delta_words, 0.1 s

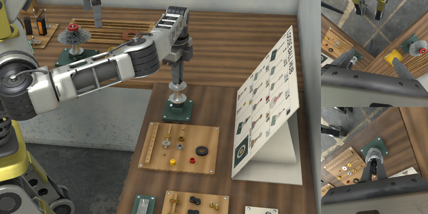R 26 922 1391, 0 100 0, 48 0 88, 15. L -222 722 1439, 0 100 0, -37 0 93, 110. Base. Camera 1046, -2 60 80, 100 3 0

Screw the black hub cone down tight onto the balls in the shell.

R right 0 tipaway 0 close 10 B500500500
